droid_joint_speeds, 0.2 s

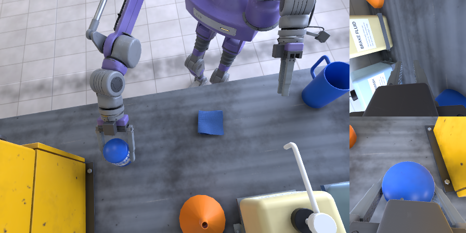R joints -16 53 96 18 42 -27, 783 109 86, 59 40 -70, 56 -83 0, 78. L joints 32 -25 117 -1 35 -84, 333 408 143, 62 44 -65, -53 -37 -76, 22. Torso joints 313. Camera 739 356 759, -23 -25 -94, -60 80 -7

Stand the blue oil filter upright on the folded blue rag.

[-0.27, -0.55, 0.50, -0.29, -0.07, 0.39, 0.16, -0.01, 0.00, 0.00, -0.01, 0.00, 0.01, 0.73, 0.000]
